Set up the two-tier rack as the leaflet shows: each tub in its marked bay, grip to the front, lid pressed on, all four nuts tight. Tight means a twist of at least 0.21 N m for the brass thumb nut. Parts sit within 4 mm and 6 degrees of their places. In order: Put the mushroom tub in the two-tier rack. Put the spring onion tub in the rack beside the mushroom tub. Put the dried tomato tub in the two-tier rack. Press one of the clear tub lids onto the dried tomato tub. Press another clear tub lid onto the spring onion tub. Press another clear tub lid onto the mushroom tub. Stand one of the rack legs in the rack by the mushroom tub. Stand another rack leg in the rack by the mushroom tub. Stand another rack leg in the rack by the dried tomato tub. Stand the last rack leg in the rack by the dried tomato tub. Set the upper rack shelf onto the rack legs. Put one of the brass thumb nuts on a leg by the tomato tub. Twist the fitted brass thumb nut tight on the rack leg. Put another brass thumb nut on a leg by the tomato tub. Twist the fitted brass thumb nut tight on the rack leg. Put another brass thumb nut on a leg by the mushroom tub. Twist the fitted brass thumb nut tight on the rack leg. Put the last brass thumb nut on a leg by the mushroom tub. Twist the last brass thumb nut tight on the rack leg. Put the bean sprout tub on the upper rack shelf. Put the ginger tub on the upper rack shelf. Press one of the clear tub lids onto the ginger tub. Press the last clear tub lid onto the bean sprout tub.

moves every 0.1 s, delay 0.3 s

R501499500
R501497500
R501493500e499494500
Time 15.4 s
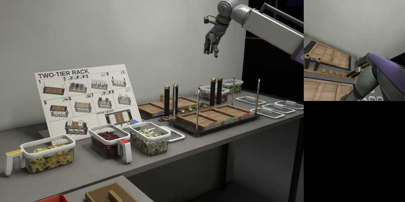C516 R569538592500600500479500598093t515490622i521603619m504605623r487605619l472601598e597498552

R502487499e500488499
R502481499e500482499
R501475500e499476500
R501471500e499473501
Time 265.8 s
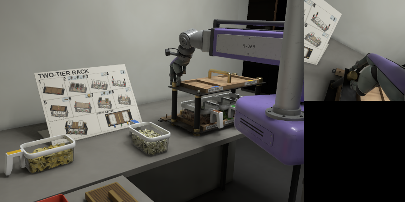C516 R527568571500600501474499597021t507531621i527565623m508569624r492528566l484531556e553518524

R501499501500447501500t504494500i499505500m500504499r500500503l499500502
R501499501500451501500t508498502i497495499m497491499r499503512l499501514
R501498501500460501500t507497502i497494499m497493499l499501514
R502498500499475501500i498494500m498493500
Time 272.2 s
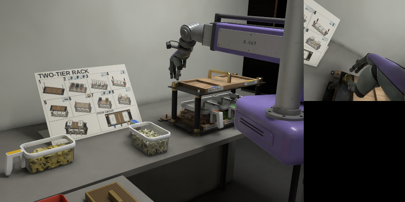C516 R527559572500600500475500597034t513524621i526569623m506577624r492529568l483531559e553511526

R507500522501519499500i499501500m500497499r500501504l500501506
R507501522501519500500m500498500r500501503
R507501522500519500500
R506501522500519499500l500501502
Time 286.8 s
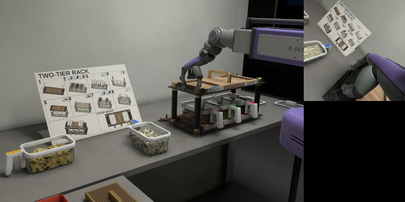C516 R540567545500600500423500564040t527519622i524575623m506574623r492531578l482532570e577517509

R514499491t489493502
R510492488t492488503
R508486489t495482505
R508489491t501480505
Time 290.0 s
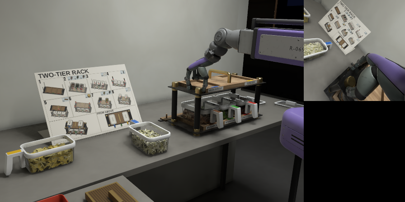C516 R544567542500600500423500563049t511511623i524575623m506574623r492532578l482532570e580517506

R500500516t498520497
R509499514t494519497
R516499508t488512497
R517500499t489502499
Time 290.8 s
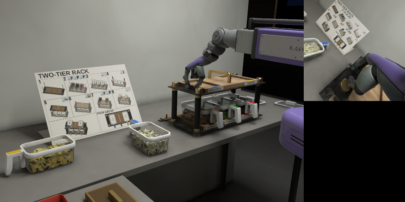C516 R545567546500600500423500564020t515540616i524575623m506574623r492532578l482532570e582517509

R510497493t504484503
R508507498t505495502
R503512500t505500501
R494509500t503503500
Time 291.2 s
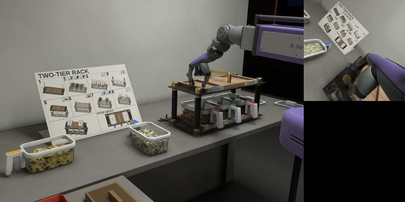C516 R548564543500600500423500563040t510520621i524575623m506574623r492532578l482532570e584515506

R488504499
R485500497
R485499496t502504500
R485499500t505508500
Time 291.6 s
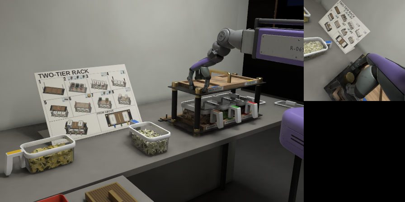C516 R547567543500600500423500563042t513517622i524575623m506574623r492532578l482532570e583518506

R487500507t505512499
R493500513t502516498
R501500516t497519497
R510499514t493518497
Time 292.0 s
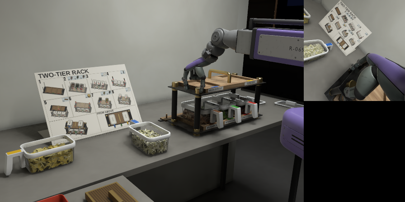C516 R542567542500600500423500564050t517509623i524575623m506574623r492532578l482532570e579518506

R516499509t488512498
R517500499t489501500
R514499491t490494501
R510492488t492488503
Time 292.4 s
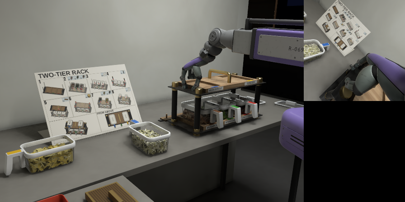C516 R543567547500600500423500564025t521534619i524575623m506574623r492532578l482532570e579517511

R507485488t496485504i500497500m500498500
R507487486500499501500t501483505
R506496485499499501500t505489503i500497500m500497500
R505505490t505497501
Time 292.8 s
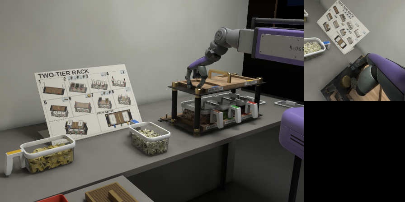C516 R547564544500600500423500563028t507531619i524574623m506574623r492532578l482532570e583515507

R503510496t504502500
Rt503503500
R501502500
hold
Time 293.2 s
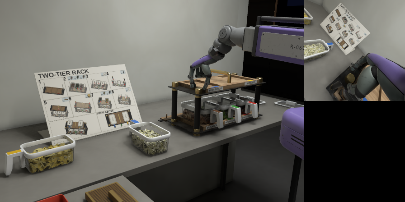C516 R548566540499600499422500563034t513522622i524572623m506571623r492532578l482532570e585517504

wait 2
R502502500500498500500i500499500
R502505500501493500500t500502500i500495500m501498500
R502504500501480500500t500505500i500492500m500495500
R502501500500470500500i500492499m500495500
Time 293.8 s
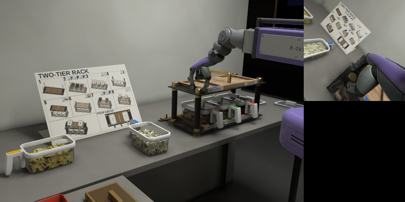C516 R548567540499600499422500563032t515524622i524572623m506571623r492532578l482532570e585517504

R502499500500477500500t500505500i500492499m500495500
R503498500t500499500i500498500m500495500
R504498498500500500500t500499500m500495500
R504499498500503500500t501508498i499495499m500497499
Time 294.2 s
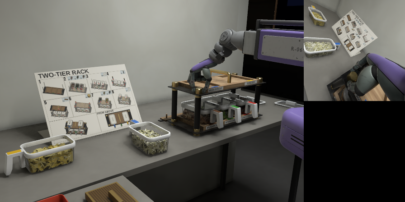C516 R548568540500600500407500537023t515527622i524565623m506567623r492532578l482532570e587519511

R505499498500503500500t502522492i498488497m500490495r500499496l501499497
R505499498500505500500t504532486i497481495m499483492l501499496
R504499498500515500500t504532484i496478493m499480490r500499496l502499496
R503499497500526500500t504529485i496477493m499479490r500499496l502500496
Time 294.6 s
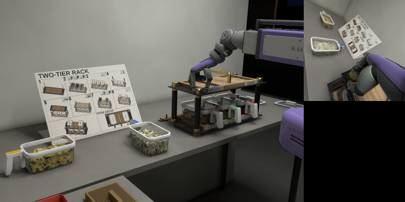C516 R549568540500600501407500536022t515530622i525566623m506566624r492532578l482532570e588518510

R502498497500532500500t504529486r500499496l502500496
R502498497500533500500r500499496l501499496
R501498497500534500500r500499496l501499496
R501498496500534500500r500499496l500499496
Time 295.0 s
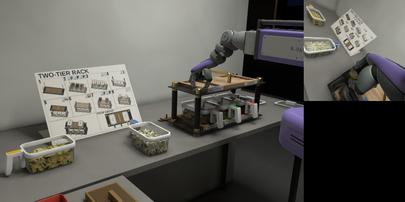C516 R549568540499600500419499559018t515534621i525566623m506567623r492530574l483531565e586518503

R500498497501534499500
R500498497501531499500r500499496l500500498
R501498497501520500500t506529485r500499496l500501498
hold
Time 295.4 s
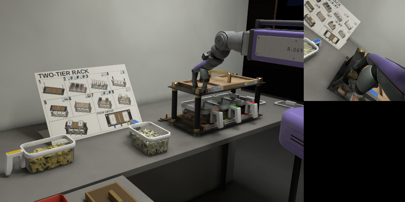C516 R549568539499600500455500589018t514533621i526566623m507567623r492529569l484530560e578518495

R502498498500502500500
Rt507529485m498478490r500500497
hold
R501498498t504515494i497489497m499489496r500500499
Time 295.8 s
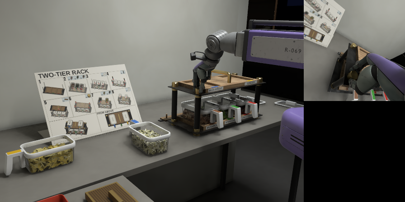C516 R549568539500600501477499597018t514533621i526565623m507567623r492528566l483531557e574519493

R501498500500499500500t499500500i500499500m501500500r500500501
R501498501500498500500t500499500i500501500m501501500
R500498503500497500500m501501500
R500499503500486500500t500500499i500501500m500501500
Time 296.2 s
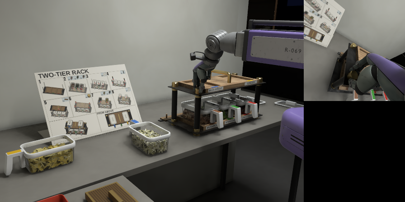C516 R549568539500600501477499597019t514533621i526566623m506568623r492528565l483531557e574519493

R501499501499467500500t500501499m500502500
R502499500499453500500t500498499i500505500m500505500r500500501l500500501
R501499501500447501500t500495500i499504500m500504500r499501505l499501504
R501499501500451501500t501498501i498492499m499493500r499503512l499501513
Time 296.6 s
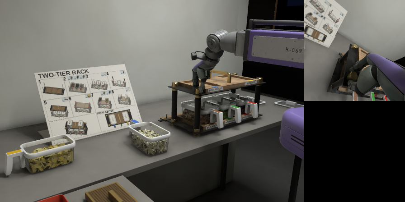C516 R548568540500600500462500593024t514529622i526567623m507569623r492528566l483531557e578518496

R501498501500461501500t501498501i498489498m499493499
R502498500499475501500m499493500l500501509
R503499500499490501500i499499500m500494499
R504499499500499501500i499500500
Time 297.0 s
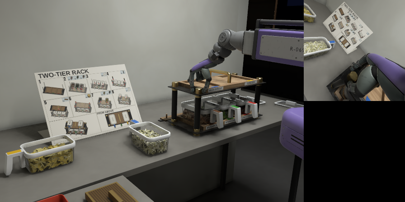C516 R548568540501600501412500548027t514526622i525566623m507569624r492529574l482531565e586518509

R504499498500502500500t501506499i499497500m500496499
R505499498500503500500t502519494i498489498m499490496r500499497l501500498
R505499498500503500500t504531487i497482495m499483492r500499496l501499496
R505499498500509500500t504531485i497479494m499479490
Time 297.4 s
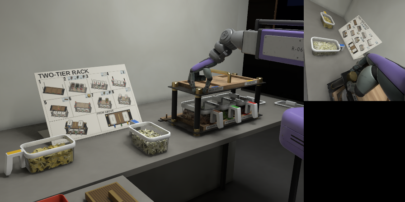C516 R549568540500600501406499535025t515525622i524566623m506565624r491531578l482532570e587518511

R504499497500521500500t504529486i496479493r500499496l501499496
R503499497500530500500t504527487i496478493r500499496l501500496
R502499497500534500500m500479490r500499496l501500496
R502499497500534500500r500499496l501500496
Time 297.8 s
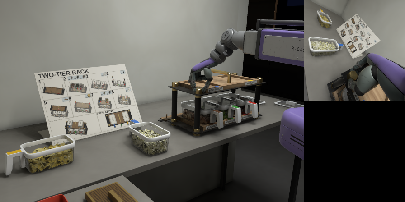C516 R549568540500600500410499544019t515532620i526566623m505566624r492530575l483531566e587518507

R502499497500534499500t508527487r500499496l501500496
R502499497500534499500m498477489r500499496l501500496
R501498497501534499500t511526488r500499496l500500497
R502498497501527500500r500500496l500500498
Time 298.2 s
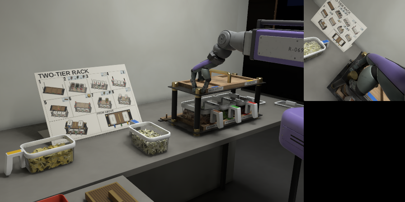C516 R549568540499600500440499580017t511533620i526564623m507567624r492529571l484531561e581518497

R503498498500515500500t514526488m501476489r500500496
hold
Rt516525487i494480493r500500497
hold
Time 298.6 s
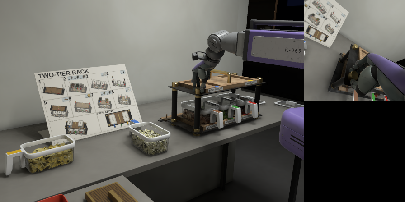C516 R548568539499600501476499597015t508534620i527563623m503566623r492528567l484531557e575519493

Rt511520491i494483495m497483493
R500498498500500500500t503507498i497495499m498494498r500501500
R499498499500498500500t499500500i500501500m499500500r500500501
R499499501500497500500t500499500m501501500
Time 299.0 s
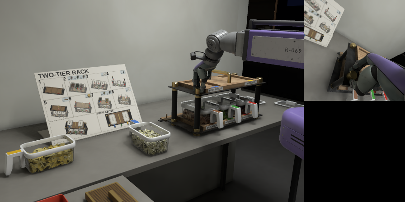C516 R549568540500600501478499597017t511533620i528564623m509567624r492528565l483531556e574518493

R500499502500493500500i500501500
R500499501499477500500t502500500i500502500m501501500
R500499501499460500500t502499499i500504500m500503499r500500499
R501499501500450500500t504494500i499506500m499506499r500500503l500500503
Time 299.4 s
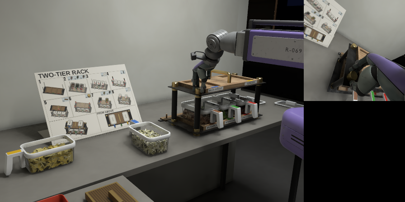C516 R549568540500600500472500596021t509530620i528565623m509568624r492528566l484531557e575519494

R502499501500448501500t506498501i496498500m497495499r499503512l499501514
R502499501500456502500t504498501i496495500
R501499501499468502500t502498501i497495500m498494500
R502499499499483501500i499495500m500495500
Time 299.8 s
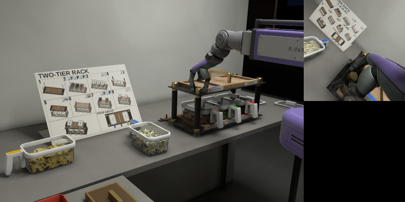C516 R548568540501600500420501560030t513526621i527570623m508572623r492528570l483531560e585518504

R503499499i500495500m500495500
R504499498500501500500i500499500m500497500r500500499
R505499498500503500500t502513497i498493498m500493497r500500497l500500499
R505499498500503500500t503526491i497486496m499486493r500499496l501500497
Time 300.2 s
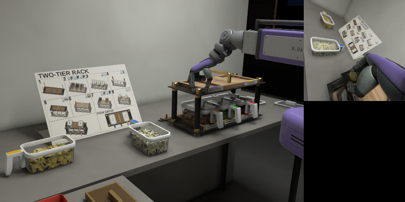C516 R548568540499600500406499534026t515524622i524565623m506565624r491531579l482532570e587518512

R505499498500505500500t504534485i497479494m499480490r500499496l501499496
R504499497500515500500t503528487i497479494r500499496l502499496
R503499497500526500500r500499496l501499496
R503499496500532499500m499479490r500499496l501499496
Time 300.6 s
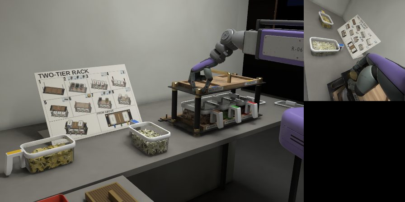C516 R549568540499600501408499538019t515532620i525566623m506565624r491531576l483531567e588518510

R503499497500534499500t507526488r500499496l501499496
R502499498500534500500t510525488m498477489r500499496l501500496
R503499498500535500500t513525488m498476489r500499496
R503498498500535499500t515525488r500499496
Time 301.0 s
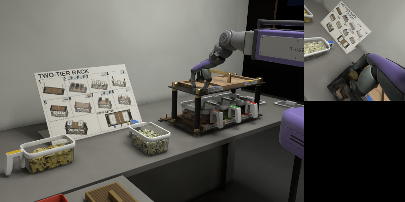C516 R549568539499600500430500571017t509533619i525564623m507568624r491530572l484530562e584518500

R502498498501533499500t516525488i494481494r500499496l500500498
R502498498501522499500
Rt519525488r500500496l500501499
hold
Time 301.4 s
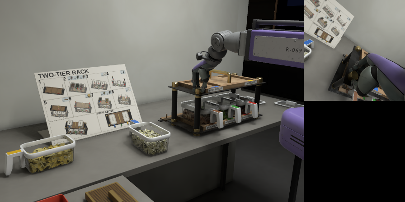C516 R548568539499600500470500595014t506535619i526562623m502566623r492528568l484530559e576518493

Rt521526487i496479493r500500497l500501500
hold
R504498498t512514495i498489497m502489495r500500499
R503498500500501500500t499500500i499500500m500499500r500500501
R502498501500500500500i499500500m500501500
R502499503500498500500t500499500i499501500
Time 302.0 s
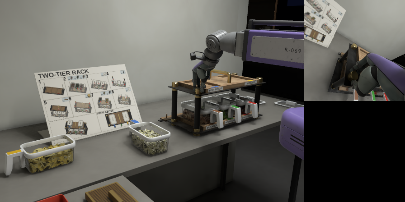C516 R548568539500600501476499597016t506534619i524564623m503566623r492528565l483531557e574518493

R502499503500487500500t501499500m499501500
R502499502499469500500i500501500m499503500
R502499501499454500500t501496500i500505500m499507500
R501499501500447500500t506493501i500506500m501506500r500500503l500500506
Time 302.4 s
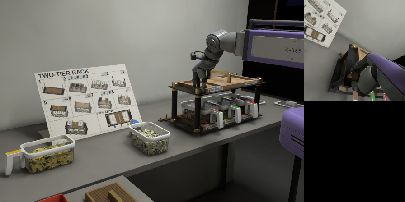C516 R548568540500600500472499596019t504531620i524566623m503566623r492528567l483531557e576519494

R501499501500451501500t510497502i499494499m504494499r499503511l499501514
R501498501500462501500t509498502i499493499m504494499
R502498500500476501500t505499502i500493500
R503499499t502499501i500501500m501495500r500501502
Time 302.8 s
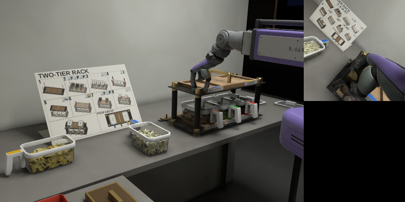C516 R549568540501600500420501560030t508526620i524571623m503572623r492528568l483531559e585518506

R504500498499499501500i500501500
R504499498499502500500t501507498i499495499m500498499r500500499
R504499498500502500500t502520493i498487497m499491496r500499496l501500498
R504500498500503500500t503531487i497480495m499484492l501499496
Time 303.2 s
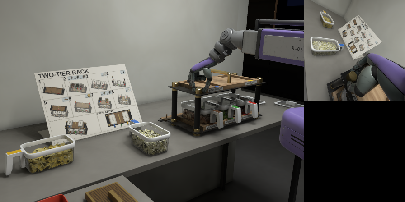C516 R549568540500600501406500534026t515525622i524567623m507566623r491531579l482532570e587518511

R504500498500510500500t504531486i497478494m499481492r500499496l502499496
R504499497500521500500t504529486i497477493m499481491r500499496l502499496
R503499497500530500500t505528487r500499496l501500496
R502499497500533500500r500499496l501499496
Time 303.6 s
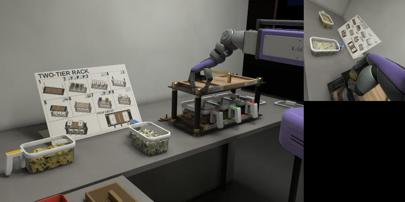C516 R549568540500600500408499538020t515532620i524567623m506567623r491531576l483531567e588518509

R501499497500534499500t508527487m499480491r500499496l501499496
R502499497500534499500t510527487r500499496l501500496
R502499498501534500500
R502498498501535500500t516526487i495481494m500478490r500499496
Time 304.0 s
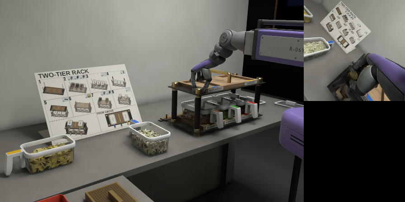C516 R549568539499600500430500572017t510534620i526565623m506567623r491530572l484530562e583518499

R502498498501528499500r500499496l500500498
R502498499501515499500t519525488i494480494r500500496
R503498499t521525487m502478490r500500496
R504498499500503500500
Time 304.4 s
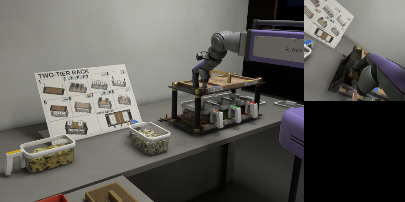C516 R548568539499600500470500595014t505536619i527562623m504567623r492529569l484531559e575519493

Rt523526486i493481493r500500497l500501500
hold
R502498498500501499500t515521491i493483495m498482493
R500498500500498499500t505507497i498492498m498494498r500501500l500500501
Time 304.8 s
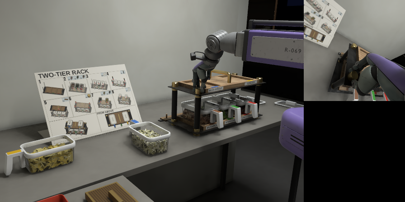C516 R548568539499600501477499597014t506536619i528562623m507568623r492528566l484530556e575519493

R500498502500495500500t498500500i501497500m499501500r500500501l500499500
R500497503500496500500t499500500i501498500m500502500
R500496502500498500500t500501499i501500500m501503500
R500491501t501501499
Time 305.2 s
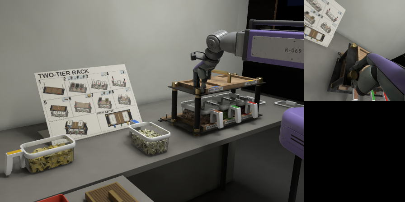C516 R549568540500600501474499597016t506534619i527564623m507567623r492529565l483531556e575519494

R501485500t501501498i500503500m500504500
R500478499500497500500t504497500i498506501m500506500r500500503l500501504
R497474497500492500500t507492502i497510500m499508500l500500505
R489480492500487500500t507488503i497512500m499510500r499502506l500501510
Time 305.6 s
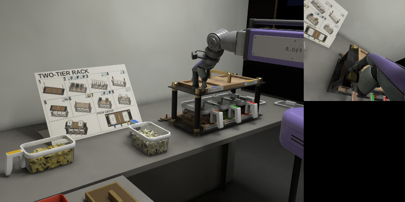C516 R548567540500600501471499596021t504530620i529563623m508569623r492528566l483530556e575517494

R480489486500483500500t506487502i497512500m499510500r500502506l500500506
R474496483499481500500t503488501i498510499m499511500r500502506
R473498482499481501500t502488500i499510499m500511500r500501503l500500505
R473498482500481501500t501488500i499510499m500511500r500501503
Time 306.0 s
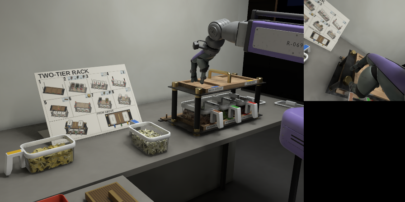C516 R546558539500600501461499592035t511525621i526573624m507578623r492529570l483531561e575510494

R472498481500481501500t501488500i500510499m500511500r500501503l500501503
R471499481499481501500t501488500i500510498m500511500l500501502
R471500481499480501500t501488500i500510498m500511500l500501502
R471500480500480501500t500488500i500511497l499501503
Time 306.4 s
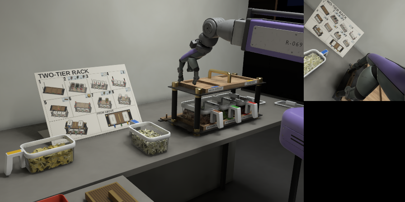C516 R533557531500600501435500576067t514508622i524587623m506593623r492531577l483531568e569509492

R472499480500481500500t500491500i500509497l500501502
R472500481499481500500l500501501
R473501482499481501500
R474504483499480501500t500499500
